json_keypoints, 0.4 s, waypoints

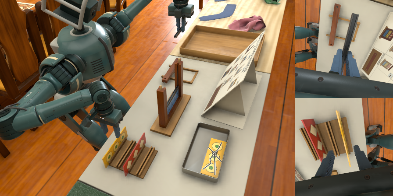R 339 -313 135, 2 0 -100, -100 0 -2, 46. L 408 277 291, 0 0 -100, 100 0 0, 10. Base. Camera 802 -799 887, -37 64 -67, 90 43 -9
{"right": {"points": [336.3, -312.5, 255.0, 371.8, -313.0, 135.7, 305.6, -312.7, 134.4]}, "left": {"points": [407.4, 277.3, 411.2, 423.0, 277.4, 291.2, 393.0, 277.4, 291.1]}, "base": [0.0, 0.0, 0.000]}

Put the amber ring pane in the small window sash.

{"right": {"points": [335.9, -312.6, 247.4, 370.6, -313.5, 127.9, 304.4, -313.1, 127.0]}, "left": {"points": [408.4, 277.5, 410.9, 418.8, 277.0, 290.9, 398.3, 277.1, 290.9]}, "base": [0.1, 0.1, 0.000]}
